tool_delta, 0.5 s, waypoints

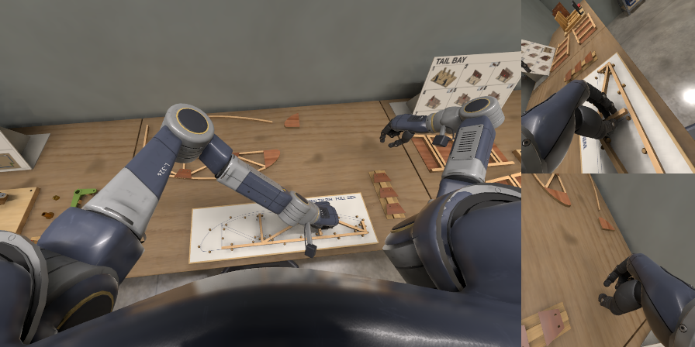R 460 570 417, 0 100 0, -71 0 70, 6, tips 15 32 124, 16 62 126, 6 44 75, -10 40 66, -21 39 60. L 203 671 140, 4 100 1, -99 4 -13, 4, tips 15 -35 124, 24 -53 125, 7 -54 125, -10 -43 56, -22 -41 51. Base. Head -6 63. Camera 716, 0 89 45, 100 0 0

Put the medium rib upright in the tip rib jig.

R500500500500500500501t500500500i500499500m500500500r500500500l500500500 L502501508500499501496t500492498i499504499m499505498r500500500l501501501 B500500500
